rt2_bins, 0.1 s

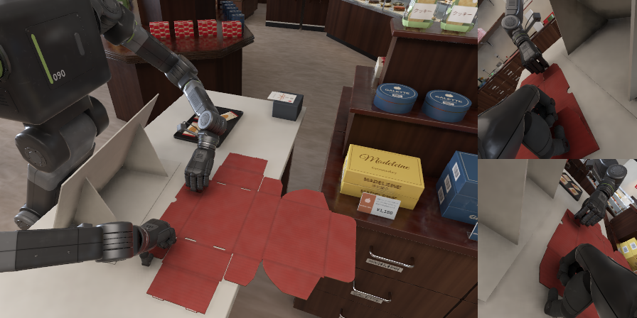R 334 -183 800, 4 5 -100, 2 100 5, 2, tips 17 21 108, 20 34 76, 6 43 74, -10 40 66, -21 39 60. L 341 47 805, 1 -20 -98, 2 98 -20, 0, tips 18 -26 103, 19 -33 76, 6 -44 74, -10 -40 66, -22 -39 59. Base. Camera 667 -560 1470, -22 75 -62, 96 29 1

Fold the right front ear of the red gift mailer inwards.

0 128 129 131 131 128 128 255 128 128 128 128 128 128 128 128 128 128 128 128 128 128 128 128 128 128 128 128 128 255 128 128 128 128 128 128 128 128 128 128 128 128 128 128 128 128 128 128
